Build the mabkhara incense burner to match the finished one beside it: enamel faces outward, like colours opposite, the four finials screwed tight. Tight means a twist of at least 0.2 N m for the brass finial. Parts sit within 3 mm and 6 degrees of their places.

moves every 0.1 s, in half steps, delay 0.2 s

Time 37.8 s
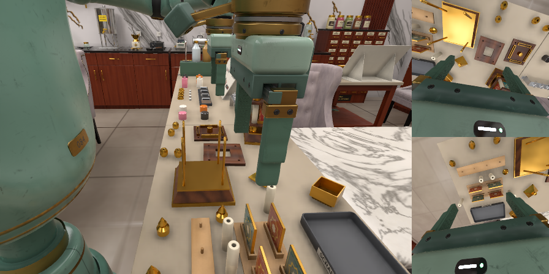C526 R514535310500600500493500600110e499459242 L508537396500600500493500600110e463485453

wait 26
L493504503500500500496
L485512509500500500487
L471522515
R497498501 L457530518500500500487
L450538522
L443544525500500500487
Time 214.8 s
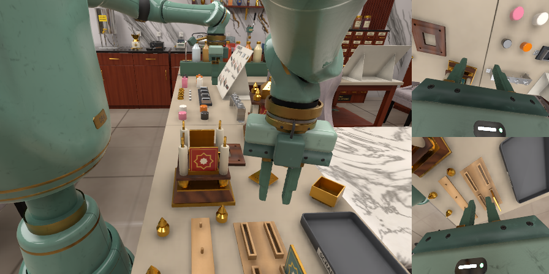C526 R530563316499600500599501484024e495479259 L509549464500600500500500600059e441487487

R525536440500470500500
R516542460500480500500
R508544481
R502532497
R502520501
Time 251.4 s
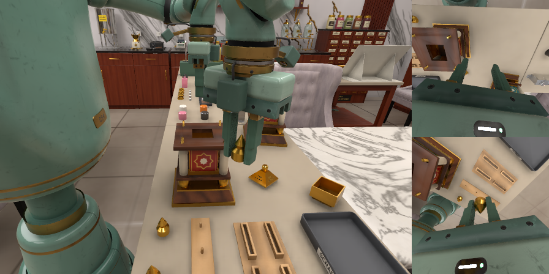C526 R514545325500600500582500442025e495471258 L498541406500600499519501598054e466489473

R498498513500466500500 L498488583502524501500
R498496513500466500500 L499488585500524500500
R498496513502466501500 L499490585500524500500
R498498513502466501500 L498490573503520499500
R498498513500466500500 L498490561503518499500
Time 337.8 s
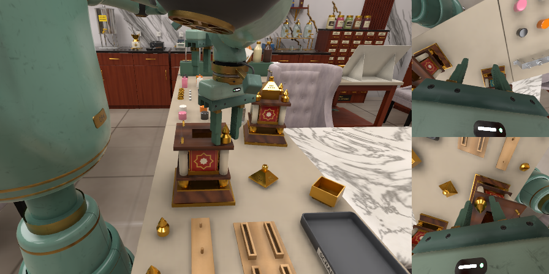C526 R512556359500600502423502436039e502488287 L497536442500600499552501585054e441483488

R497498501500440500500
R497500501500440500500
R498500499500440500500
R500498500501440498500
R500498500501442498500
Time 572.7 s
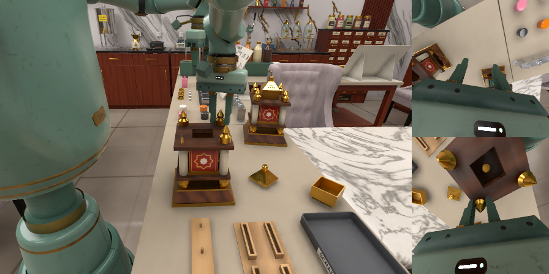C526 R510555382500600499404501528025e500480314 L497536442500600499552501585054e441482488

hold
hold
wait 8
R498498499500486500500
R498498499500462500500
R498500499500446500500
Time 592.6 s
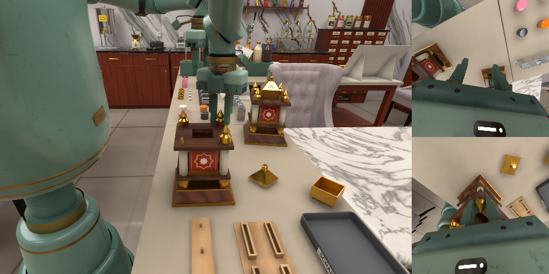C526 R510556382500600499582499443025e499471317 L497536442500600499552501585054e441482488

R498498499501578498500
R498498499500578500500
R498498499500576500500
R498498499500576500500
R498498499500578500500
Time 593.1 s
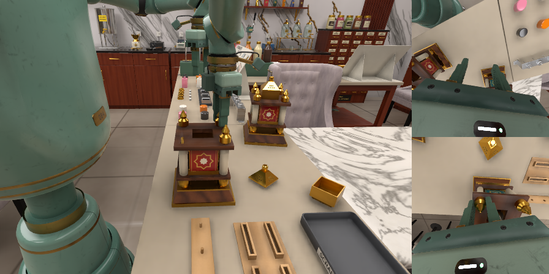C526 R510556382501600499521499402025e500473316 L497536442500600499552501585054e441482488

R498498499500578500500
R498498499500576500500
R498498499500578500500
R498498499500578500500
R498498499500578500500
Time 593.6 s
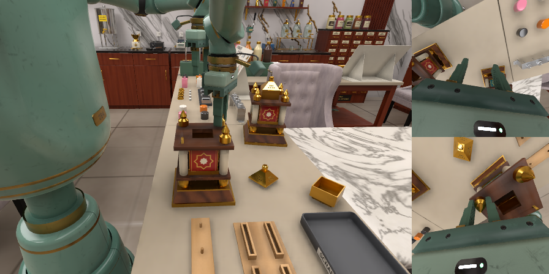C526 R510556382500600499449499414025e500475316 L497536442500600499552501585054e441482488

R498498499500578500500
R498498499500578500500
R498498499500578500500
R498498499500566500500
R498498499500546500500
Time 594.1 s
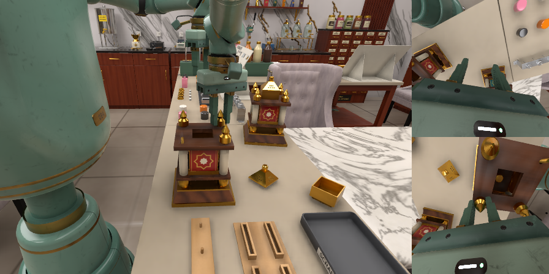C526 R510556382500600499404500471025e500477315 L497536442500600499552501585054e441482488

R498498499500532500500
R498500499500528500500
R498500499500526500500
R498500499500526500500
R498500499500526500500
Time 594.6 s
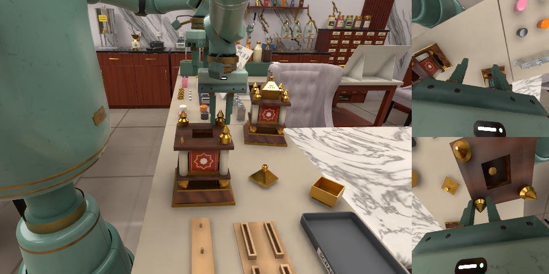C526 R510556382500600499400500504026e500478314 L497536442500600499552501585054e441482488

R498500499500526500500
R500500500500526500500
R500498500500520500500
hold
hold
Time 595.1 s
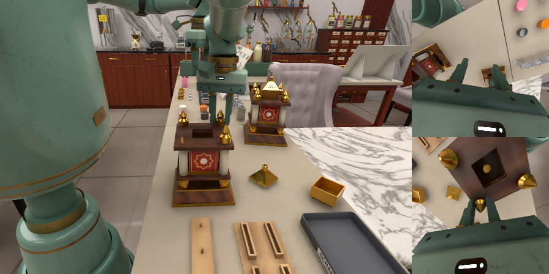C526 R510556382500600499404500527025e500480314 L497536442500600499552501585054e441482488

R500500500500500500514
hold
hold
R498498499
hold
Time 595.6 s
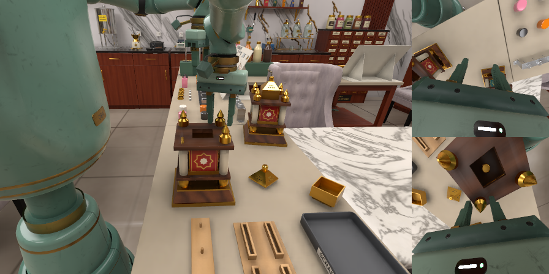C526 R510556382500600499404500528039e500480314 L497536442500600499552501585054e441482488

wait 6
R500500500500486500500
R500500500500462500500
R500498500500444500500
R500498500500440500500
R498500499500440500500
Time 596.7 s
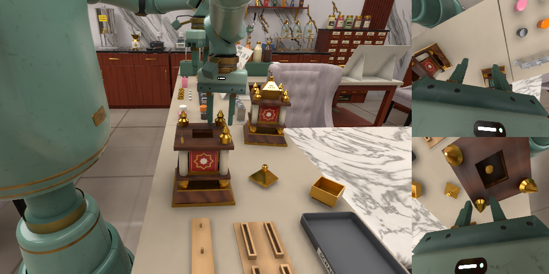C526 R510555382500600499400500502039e500478314 L497536442500600499552501585054e441482488

R497500501500440500500
R499498502500440500500
R500498500500440500500
R499500497500440500500
R498500499500440500500
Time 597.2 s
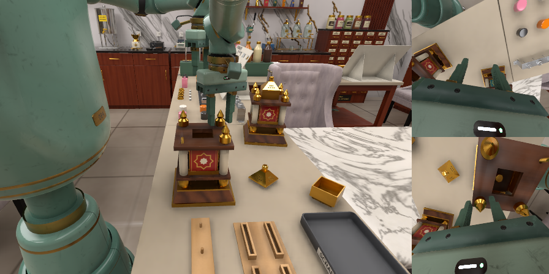C526 R510555382500600499415500447039e500476315 L497536442500600499552501585054e441482488

R500498500500440500500
R500498500500440500500
R500500500499442502500
R499500502499440502500
R500498500500440500500
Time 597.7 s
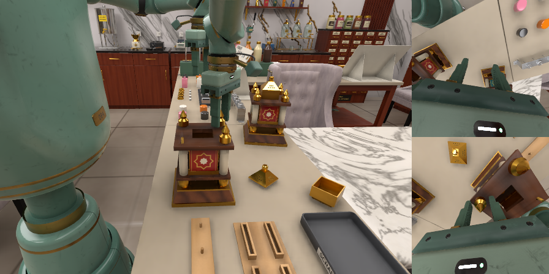C526 R510556382500600499458499409039e500474316 L497536442500600499552501585054e441482488

R498498499500440500500
R498500499500440500500
R500500500500440500500
R500498500500442500500
R498498499500440500500
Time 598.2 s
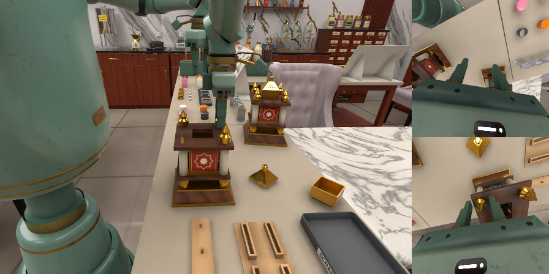C526 R510556382500600499515499401039e499473317 L497536442500600499552501585054e441482488

R498500499500440500500
R500500500500440500500
R500500500500440500500
R498498499500440500500
R498498499500442500500
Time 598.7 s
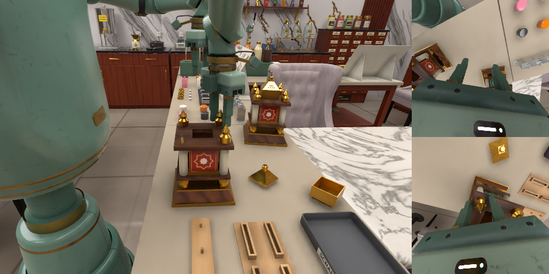C526 R510556382501600499567499426039e499471317 L497536442500600499552501585054e441482488

R500500500500442500500
R500500500500440500500
R500498500500454500500
R498498499499478502500
hold
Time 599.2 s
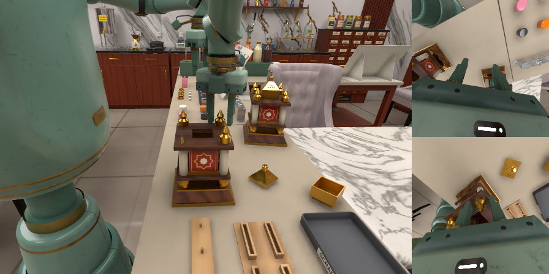C526 R510556382501600500596499471039e499470317 L497536442500600499552501585054e441482488

hold
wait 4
R500500500500500500497
R500500500500500500497
hold
R498498499501500498497
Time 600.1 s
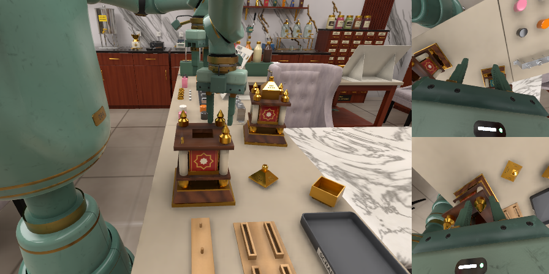C526 R510556382501600499596499473036e499470318 L497536442500600499552501585054e441482488

hold
R500500500500500500497
R500500500
R498500499500500500497
hold
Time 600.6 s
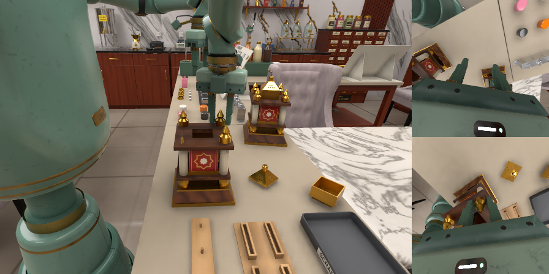C526 R510556382501600499596499473030e499470318 L497536442500600499552501585054e441482488

R498498499500500500497
hold
R500498500500500500497
hold
R500498500500500500497
R500498500500500500497
R500498500500500500497
R500498500500500500497
R500498500500500500497
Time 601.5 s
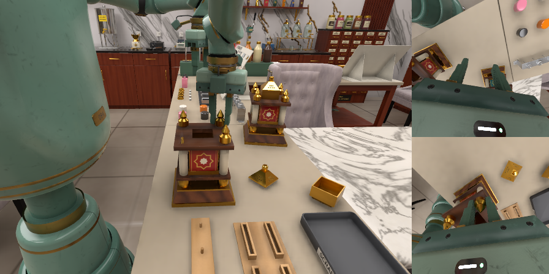C526 R510556382501600499596499472025e499470318 L497536442500600499552501585054e441482488

R500498500500500500497
R500498500500500500497
R498498499500500500497
R498498499500500500497
hold
R500498500500500500497
R500498500500500500497
hold
R500498500500500500497
R498498499500500500497
R498498499500500500497
R498498499500500500497
R500498500500500500497
R500498500500500500497
hold
R500498500500500500497
R498498499500500500497
R498498499500500500497
R498498499500500500497
R500498500500518500497
R500498500501550498497
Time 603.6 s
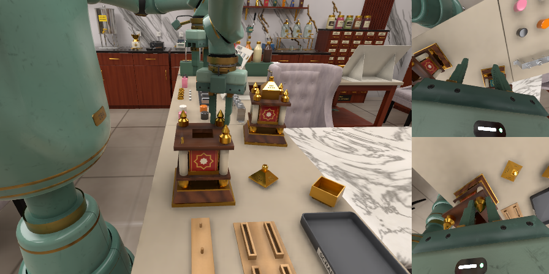C526 R510556382501600499596499472025e499470318 L497536442500600499552501585054e441482488

R500498500501570498500
R500500500500564500500
R500500500500544500500
R498500499501532498500
R498500499499526497500
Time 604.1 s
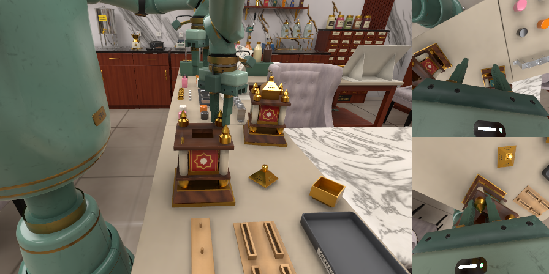C526 R510556382500600500571500429026e499471317 L497536442500600499552501585054e441482488

R498500499498526499500
R500500500500526500500
R500500500500526500500
R500500500500526500500
R498500499500526500500
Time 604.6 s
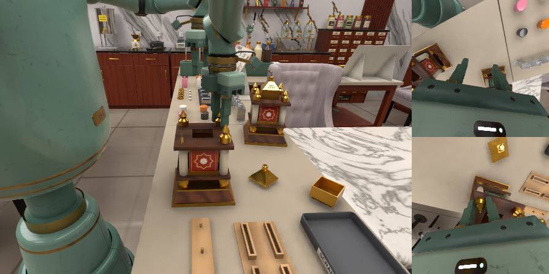C526 R510556382501600500551499414026e499472317 L497536442500600499552501585054e441482488

R498500499498538499500
R498500499498560499500
R501500498501574498500
R501498498501576498500
R500498500500578500500
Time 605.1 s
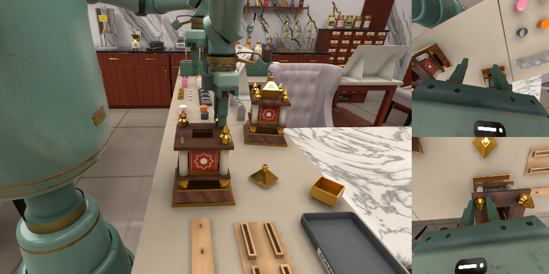C526 R510556382501600499507499400026e500473316 L497536442500600499552501585054e441482488

R500500500500580500500
R498500499500468500500
hold
hold
hold
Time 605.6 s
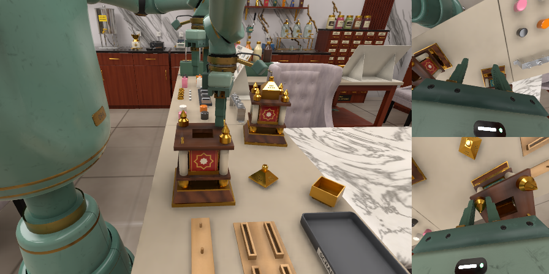C526 R510556382501600500490500400025e500473316 L497536442500600499552501585054e441482488

hold
R498498499500500500515
R498498499500500500514
hold
R500500500
hold
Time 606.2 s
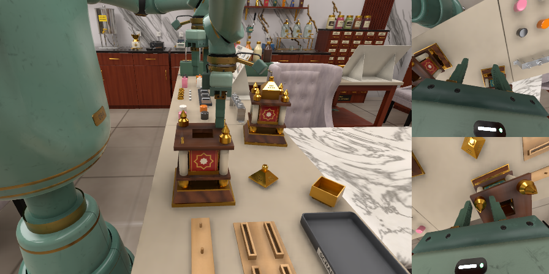C526 R510556382501600499490500400039e500473316 L497536442500600499552501585054e441482488

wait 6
R500498500500486500500
R498498499500462500500
R498500499500446500500
R500500500500440500500
R500498500500440500500
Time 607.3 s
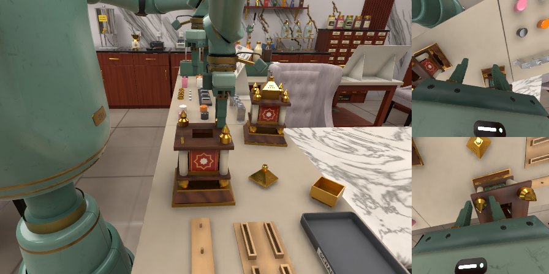C526 R510556382501600500516499401039e500472316 L497536442500600499552501585054e441482488

R498498499500440500500
R498500499500454500500
R500500500500480500500
hold
R497500501
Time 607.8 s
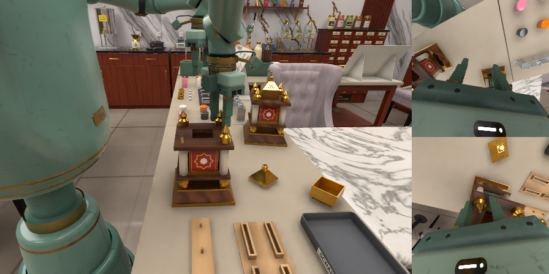C526 R510556382501600500557499418039e499471317 L497536442500600499552501585054e441482488

hold
hold
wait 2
R500498500500500500492
hold
R498498499500500500492
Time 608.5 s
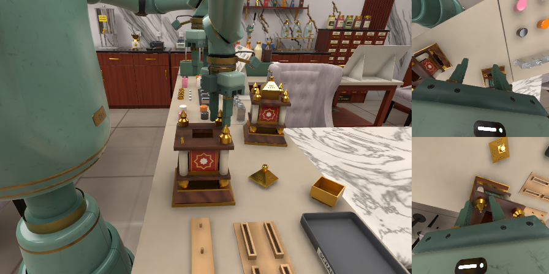C526 R510556382501600500557499418031e499471317 L497536442500600499552501585054e441482488

hold
R497500501500500500492
hold
hold
R498500499
hold
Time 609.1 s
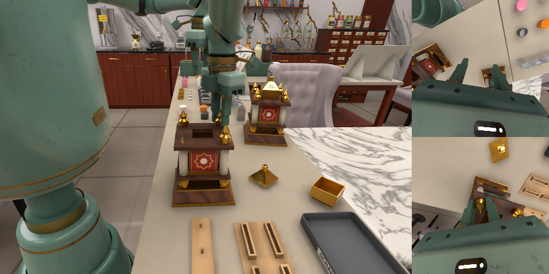C526 R510556382501600500557499418025e499471317 L497536442500600499552501585054e441482488

hold
hold
hold
hold
hold
R500498500
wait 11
R500498500500504500500
R498498499500514500500
R498498499500520500500
R498498499500518500500
R498498499500514500500
R498500499500510500500
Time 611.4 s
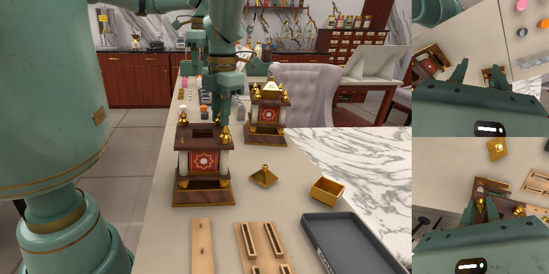C526 R510556382501600500548499412025e499472317 L497536442500600499552501585054e441482488

R500500500500508500500
R500500500500506500500
R500500500500508500500
R500500500500508500500
R500500500500508500500
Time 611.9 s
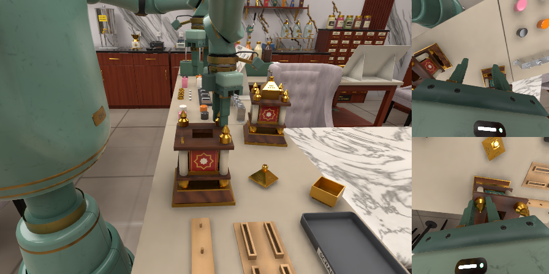C526 R510556382501600500541500409025e499472317 L497536442500600499552501585054e441482488

R500500500500508500500
R498500499500508500500
R498500499500508500500
R498500499500508500500
R500498500500508500500
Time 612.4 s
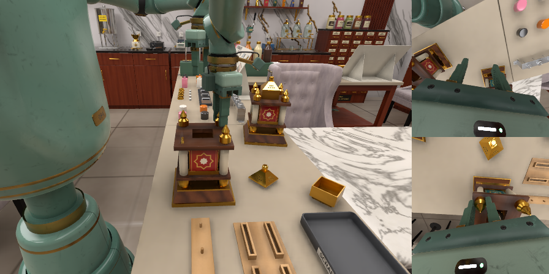C526 R510556382500600500535500406025e499472316 L497536442500600499552501585054e441482488

R500498500500508500500
R500498500500508500500
R500498500500510500500
R500498500500510500500
R500498500500508500500
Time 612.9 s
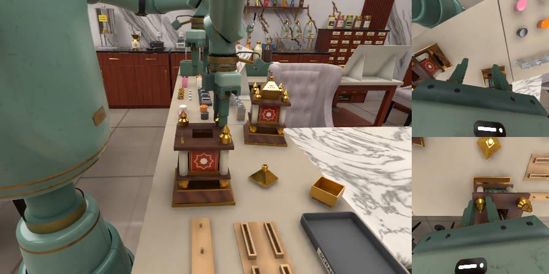C526 R510556382500600500528500404025e499472316 L497536442500600499552501585054e441482488

R500498500501508498500
R500498500501508498500
R498498499500508500500
R498498499500508500500
R498498499500508500500
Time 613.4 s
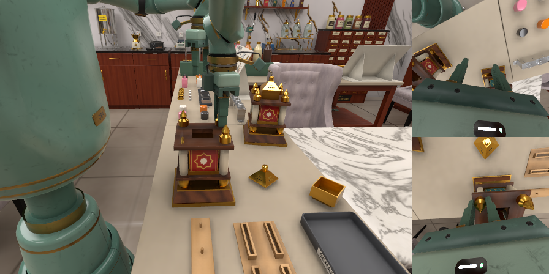C526 R510556382501600500522500402025e500472316 L497536442500600499552501585054e441482488

R498498499500508500500
R498498499500508500500
R498498499500508500500
R498498499500508500500
R498498499500510500500
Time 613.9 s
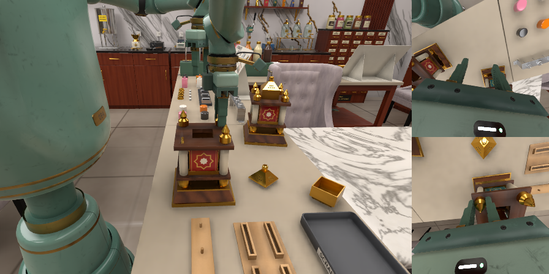C526 R510556382501600500515500401025e500472316 L497536442500600499552501585054e441482488

R498498499500510500500
R498498499500508500500
R498498499500508500500
R498498499500508500500
R498498499500508500500
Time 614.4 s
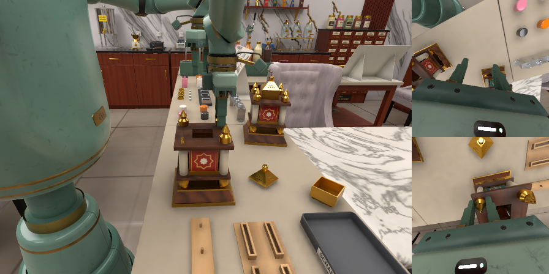C526 R510556382501600500508500400025e500473316 L497536442500600499552501585054e441482488

R498498499500508500500
R498498499500510500500
R498498499500510500500
R498498499500496500500
hold
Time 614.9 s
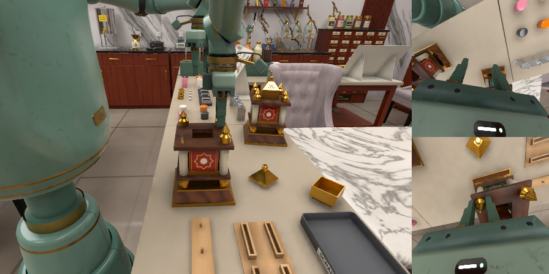C526 R510556382501600500501500400025e500473316 L497536442500600499552501585054e441482488

hold
hold
hold
R498498499500500500515
hold
hold
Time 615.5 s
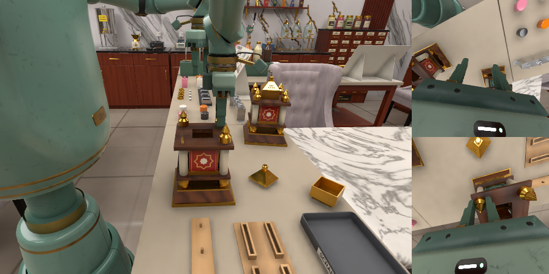C526 R510556382501600500503500400036e500473316 L497536442500600499552501585054e441482488

R500500500
hold
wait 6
R498498499500490500500
R498498499500470500500
R500500500500456500500
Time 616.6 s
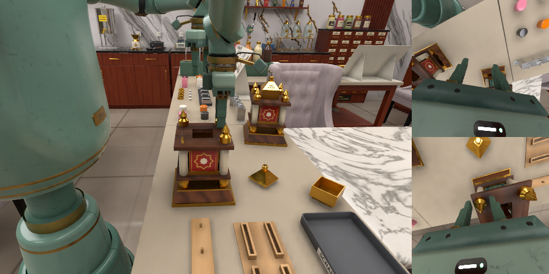C526 R510555382501600500507500400040e500473316 L497536442500600499552501585054e441482488

R500500500500450500500
R500500500500452500500
R498500499500452500500
R498498499500464500500
R498498499500484500500
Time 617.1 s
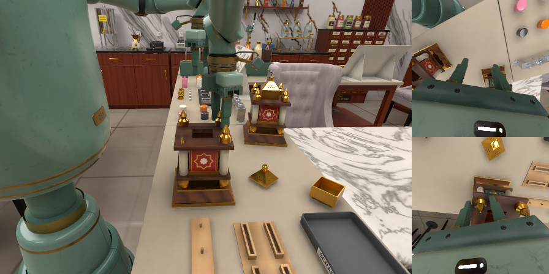C526 R510556382501600500550500413040e499472317 L497536442500600499552501585054e441482488

hold
R500500500
hold
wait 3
R499498502500500500460
hold
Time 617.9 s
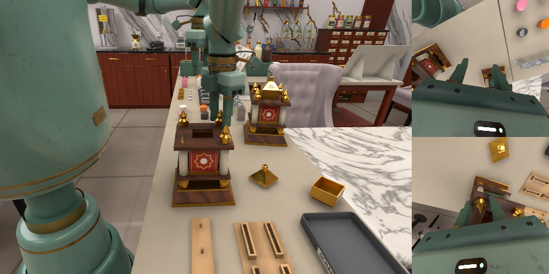C526 R510556382501600500556500417040e499471317 L497536442500600499552501585054e441482488

R498500499
hold
hold
R498500499
hold
hold
hold
hold
R500498500
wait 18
R498498499500504500500
R498498499500514500500
R498498499500520500500
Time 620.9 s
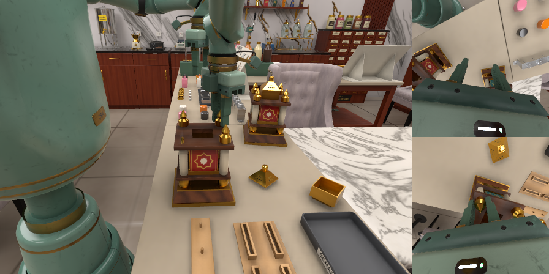C526 R510555382501600500556499417025e499471317 L497536442500600499552501585054e441482488

R498498499500520500500
R500498500500514500500
R500498500500510500500
R500498500500508500500
R498498499500508500500
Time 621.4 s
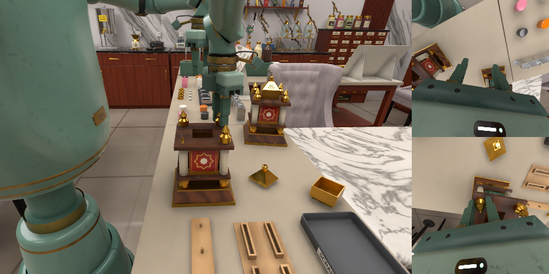C526 R510555382500600500544500410025e499472317 L497536442500600499552501585054e441482488

R498498499500510500500
R498498499500510500500
R498498499500508500500
R498498499500508500500
R498498499500508500500
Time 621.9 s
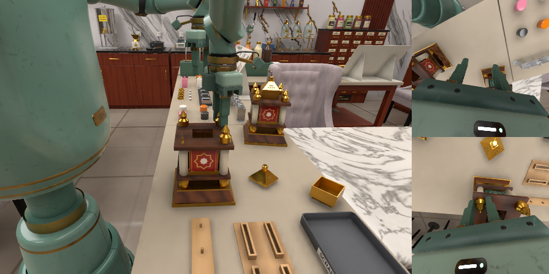C526 R510555382500600500537500407025e499472317 L497536442500600499552501585054e441482488

R498498499500508500500
R498498499500508500500
R500498500500510500500
R500498500500510500500
R500498500500508500500
